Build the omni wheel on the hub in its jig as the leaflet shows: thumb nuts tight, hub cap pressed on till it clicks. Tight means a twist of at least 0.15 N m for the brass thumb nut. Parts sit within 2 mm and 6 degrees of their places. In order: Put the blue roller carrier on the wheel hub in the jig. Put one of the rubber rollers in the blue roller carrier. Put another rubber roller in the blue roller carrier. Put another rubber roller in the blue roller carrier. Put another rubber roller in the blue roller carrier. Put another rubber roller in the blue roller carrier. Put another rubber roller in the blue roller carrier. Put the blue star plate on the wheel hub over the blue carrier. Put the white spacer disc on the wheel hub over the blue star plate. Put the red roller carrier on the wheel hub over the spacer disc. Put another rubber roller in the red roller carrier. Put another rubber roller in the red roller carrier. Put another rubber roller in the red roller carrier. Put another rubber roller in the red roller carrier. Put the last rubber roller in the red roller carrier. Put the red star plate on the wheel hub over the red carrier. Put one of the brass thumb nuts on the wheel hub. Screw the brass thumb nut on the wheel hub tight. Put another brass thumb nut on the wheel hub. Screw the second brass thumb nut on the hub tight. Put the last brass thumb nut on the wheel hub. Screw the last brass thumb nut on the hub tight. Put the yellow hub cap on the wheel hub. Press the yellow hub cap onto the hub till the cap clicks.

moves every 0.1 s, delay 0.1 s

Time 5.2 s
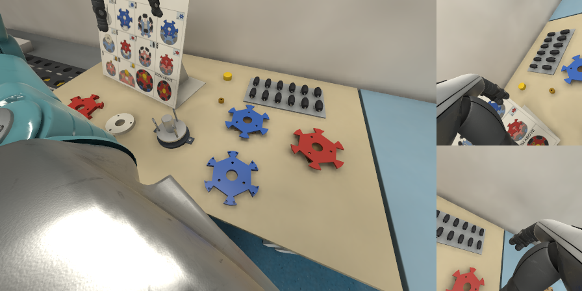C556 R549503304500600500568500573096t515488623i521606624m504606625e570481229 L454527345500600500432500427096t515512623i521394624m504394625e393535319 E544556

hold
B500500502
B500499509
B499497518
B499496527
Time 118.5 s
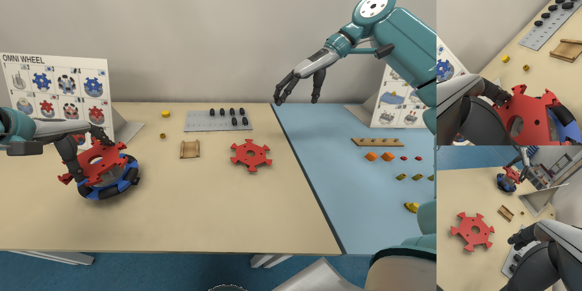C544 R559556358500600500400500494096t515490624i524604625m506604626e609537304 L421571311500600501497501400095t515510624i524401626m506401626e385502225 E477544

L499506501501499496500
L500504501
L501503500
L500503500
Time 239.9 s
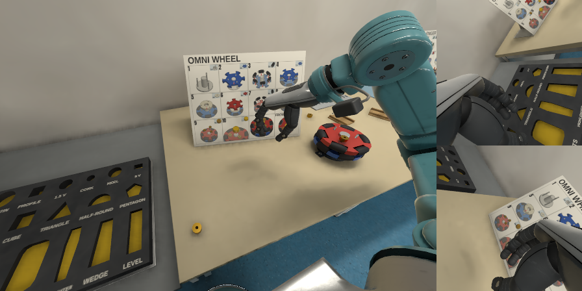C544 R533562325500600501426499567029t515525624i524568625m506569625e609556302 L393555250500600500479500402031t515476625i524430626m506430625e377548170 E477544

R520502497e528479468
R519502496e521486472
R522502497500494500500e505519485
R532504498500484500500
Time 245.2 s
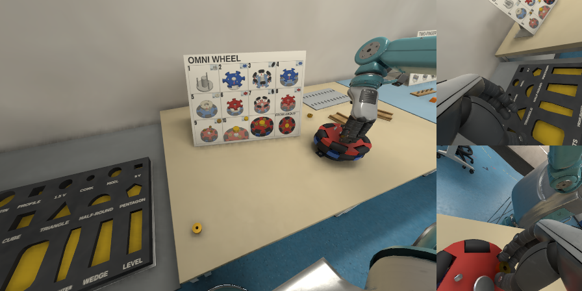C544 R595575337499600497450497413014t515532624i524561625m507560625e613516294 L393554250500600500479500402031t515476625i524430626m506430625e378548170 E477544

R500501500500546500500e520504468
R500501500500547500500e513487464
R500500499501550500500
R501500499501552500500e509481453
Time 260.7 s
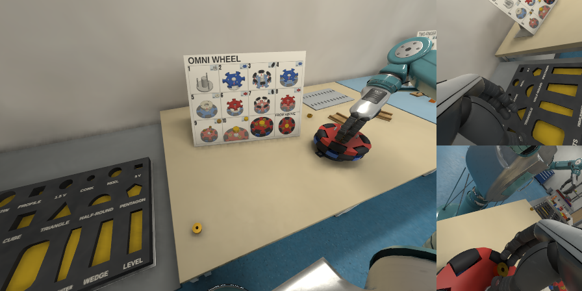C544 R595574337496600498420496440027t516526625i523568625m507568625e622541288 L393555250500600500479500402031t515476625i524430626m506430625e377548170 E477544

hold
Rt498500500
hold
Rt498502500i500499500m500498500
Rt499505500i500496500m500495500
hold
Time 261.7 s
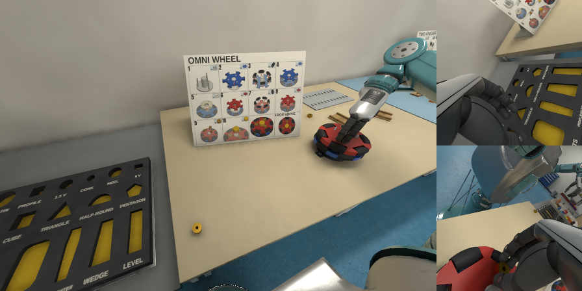C544 R595575337497600498421497438017t515531625i523563625m507562626e621541288 L393555250500600500479500402031t515476625i524430626m506430625e377548170 E477544

R500501500t501510497i500497499m499495498
R500501500500501500500
R500502500499517500500t501508498
R500504500499539499500
R500503499500552499500t501509498i499497499e520492455
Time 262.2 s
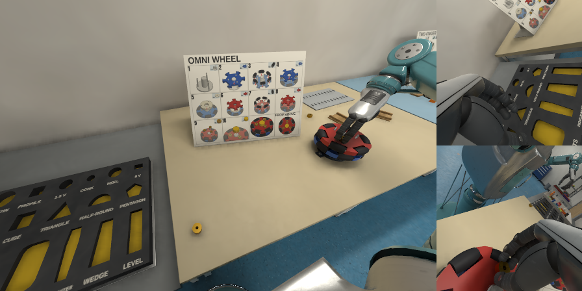C544 R595576337497600498412497452014t515533624i524561625m506561625e622541287 L393555250500600500479500402031t515476625i524430626m506430625e377548170 E477544

R500502499500555500500t501510497i499496499m500496499e518498450
R500503500500555501500t502511496m500495498
R500502500501555500500e510494448
R500502499501555500500t501511497i499495498
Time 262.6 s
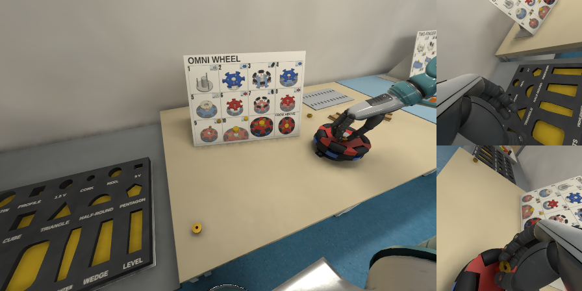C544 R595576337498600500402498518013t515533624i524561625m506561625e629538267 L393555250500600500479500402031t515476625i524430626m506430625e377548170 E477544

R499502499501555500500e502487454
R499502500501552500500
R499502500501547500500
R499502500501545501500e496478485
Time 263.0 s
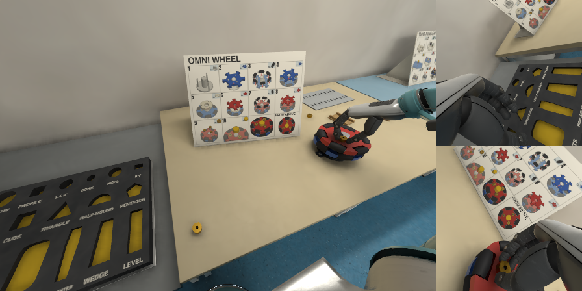C544 R595576337500600502449498586013t515533624i524561624m506560624e631533250 L393555250500600500479500402031t515476625i524430626m506430625e377548170 E477544

R499502500501544500500
R499502500501544500500e499493507
R499502501501547500500
R500502501501550500500e500506536
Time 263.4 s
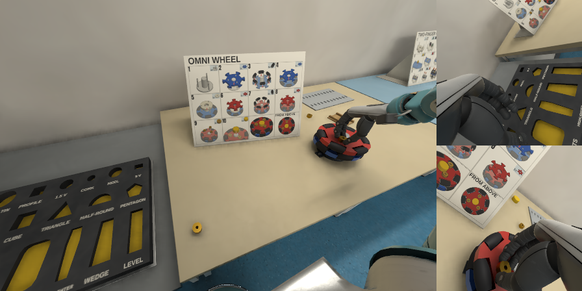C544 R595576337501600502509498600013t514533624i524561624m506561625e630526247 L393555250500600500479500402031t515476625i524430626m506430625e378548170 E477544

R500502501500553499500
R500501502500554499500
R500501501501543499500
R500501501501525499500t503511497
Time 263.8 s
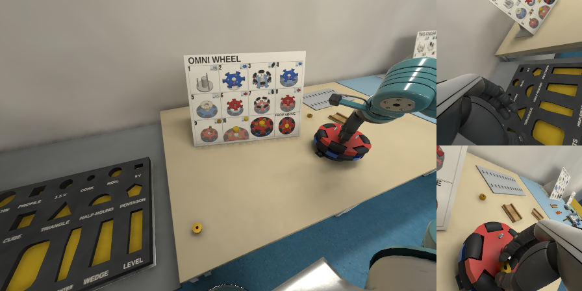C544 R595576337502600501573497568013t514533624i524561624m506561625e629529265 L393555250500600500479500402031t515476625i524430626m506430625e378548170 E477544

R501501501500513499500
R501501501500510499500
R501501501500510499500
R501501501500510500500
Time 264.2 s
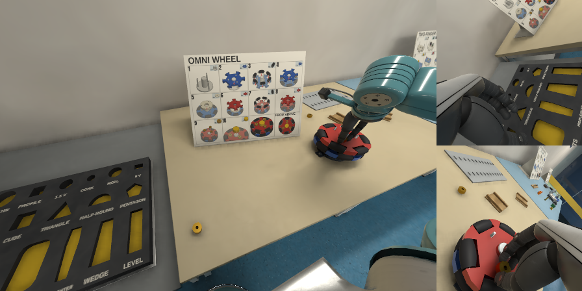C544 R595576337503600501585496553013t514533624i524561624m506561625e627533275 L393555250500600500479500402031t515476625i524430626m506430625e377548170 E477544

R501501501500509500500
R501501501500509499500e496501510
R501501501500510499500e496494509
R501502501500510500500e496490507
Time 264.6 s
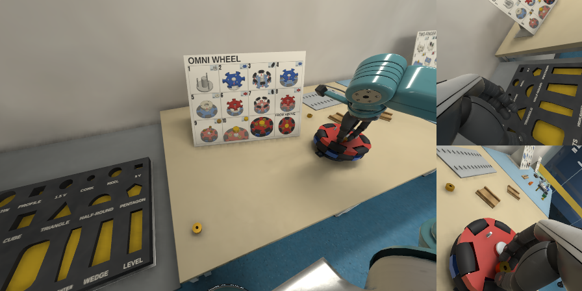C544 R595576337504600501592496540013t514533624i524561624m506560625e626535279 L393555250500600500479500402031t515476625i524430626m506430625e377548170 E477544

R501501500500509500500e496489506
R501501501500509500500e494486507
R501501501500513500500e493484509
R501501501500517500500e491484512
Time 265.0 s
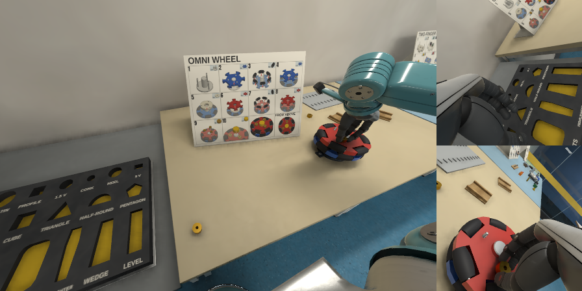C544 R595576337504600501596496529013t515533624i524561624m506560624e624530282 L393555250500600500479500402031t515476625i524430626m506430625e377548170 E477544

R501501501500519500500e489479512
R501501501500520499500e486473512
R500501501500520499500e483470512
R501502501500524500500e479466512
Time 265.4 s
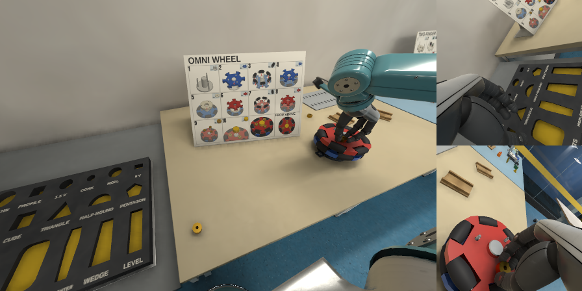C544 R595576337504600499600496501013t515533624i524561624m506560624e619521287 L393555250500600500479500402031t515476625i524430626m506430625e378548170 E477544

R502502500500537500500e468457516
R501501500500545500500e459456520
R501501501500541499500e462467518
R501501501500530500500e473480512
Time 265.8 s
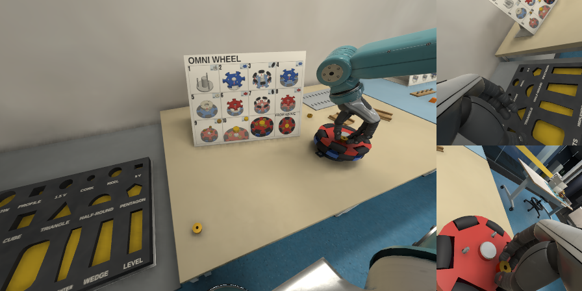C544 R595576337504600497587496451013t515533624i524561624m506561625e607505293 L393555250500600500479500402031t515476625i524430626m506430625e378548170 E477544

R501501501500515500500
hold
hold
R501500500501500500500t502507498i499497499m500497499e499497499
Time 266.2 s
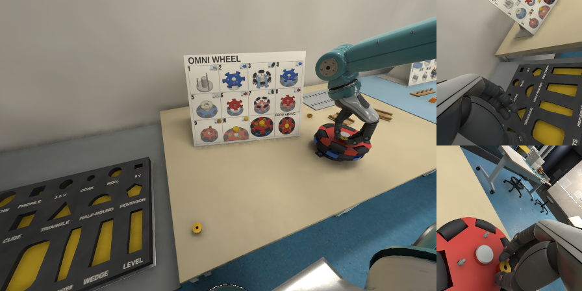C544 R595576337503600497576495435013t515533624i524561624m506561625e600500296 L393555250500600500479500402031t515476625i524430626m506430625e377548170 E477544

R501500499501496500500t501502500i500499500m500499500e496492496
R501497499501478500500t500499500i500501500m500501500e498486487
R501495499500458500500t500499500i500502500m500502500
R501495499500447500500t500499500i500502500m500502500e523497469
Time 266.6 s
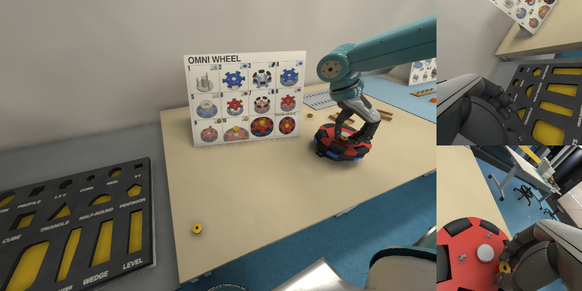C544 R595575337503600499587496451016t515531624i524562625m506562625e599497293 L393555250500600500479500402031t515476625i524430626m506430625e378548170 E477544

R501498499500444500500t500498500i500503500m500502500e530503464
R500500499500444500500t499498499m500503500
R500500499500445500500t499498499i500501500
R499500499500445500500e522504449
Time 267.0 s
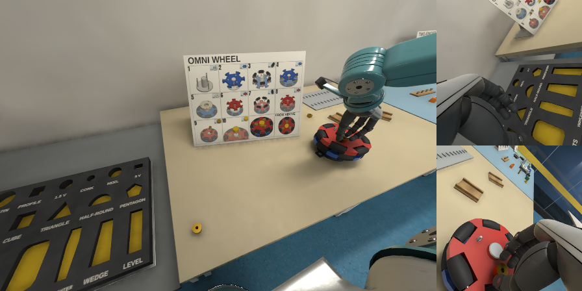C544 R595575337503600501596497528021t515529624i524565624m506565625e609497279 L393555250500600500479500402031t515476625i524430626m506430625e377548170 E477544

R500500499500445499500t500498500i500501500m500502500
R500499499500445499500i500502500
R501500499500446500500t501499501i500502501
R501500500500454500500
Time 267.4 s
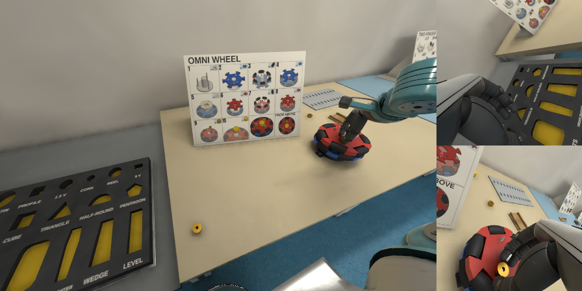C544 R595575336502600503547496588025t514527624i524566625m506567625e617499258 L393555250500600500479500402031t515476625i524430626m506430625e377548170 E477544

R501499500500463500500m501501500
R502499501500467500500e503505487
R503499501500468500500i500501500e516527488
R502499501500467500500e526549491
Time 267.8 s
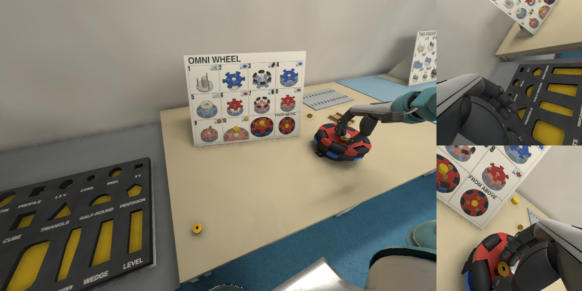C544 R595575336500600503494497600026t515526625i524567626m507568625e619500247 L393555250500600500479500402031t515476625i524430626m506430625e378548170 E477544

R500500501500465500500
R500501501500461500500
R500501500500456500500
R500500500500451499500
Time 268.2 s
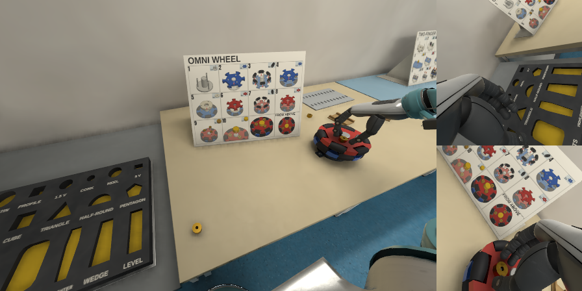C544 R595575337498600503446496584027t515526625i524568626m507568625e628519246 L393555250500600500479500402031t515476625i524430626m506430625e378548170 E477544

R500500501500447499500
R500500501499445499500
R500500501499444499500
R500501500500444499500
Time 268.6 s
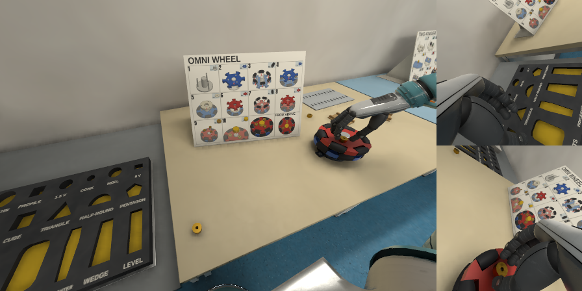C544 R595574337496600501403496524027t515526625i524568626m507568625e630532262 L393555250500600500479500402031t515476625i524430626m506430625e377548170 E477544

R500501500500444499500
R500502501499448499500
R500503501499460499500
R500504500499476498500
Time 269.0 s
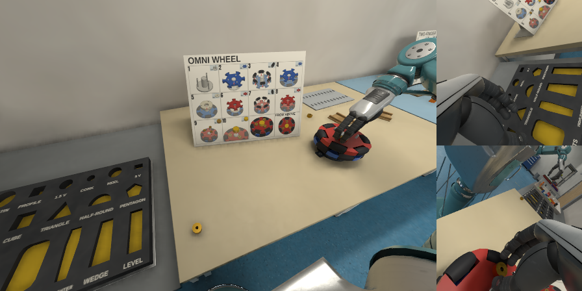C544 R595574337495600499413496450027t515526625i524568626m507568625e624539283 L393555250500600500479500402031t515476625i524430626m506430625e377548170 E477544

R501504499500490498500t499499500
hold
Rt499497500
hold
Rt499496500
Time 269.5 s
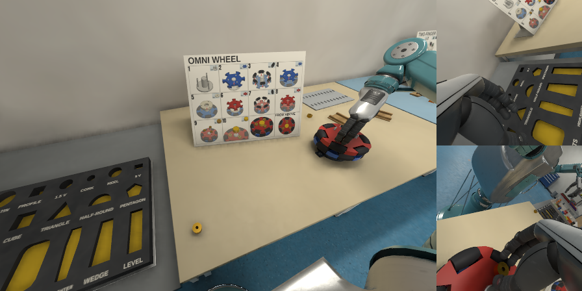C544 R595575337497600499421497438025t515528624i524568626m507568625e621541288 L393555250500600500479500402031t515476625i524430626m506430625e377548170 E477544

Rt500501501i500496500m500497501
Rt500502501i500494500m500495500
Rt500502501m500495500
Rt500499500
Rt500503499i499499499m500499499
